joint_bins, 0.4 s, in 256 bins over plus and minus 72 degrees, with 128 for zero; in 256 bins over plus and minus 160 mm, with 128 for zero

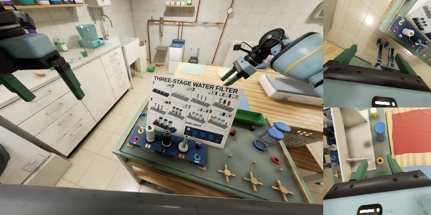R joints 111 37 -82 50 -68 87 -64, 645 -289 1100, 9 47 -88, 98 -20 0, 56. L joints 140 59 -84 118 122 -110 72, 343 277 1231, 0 0 -100, 11 -99 0, 110. Torso joints 472. Base. Head 3 45. Camera 151 4 1394, 71 4 -71, 5 -100 0

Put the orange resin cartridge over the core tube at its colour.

110 136 126 141 132 99 134 129 128 128 128 128 128 128 128 255 128 128 128 128 128 128
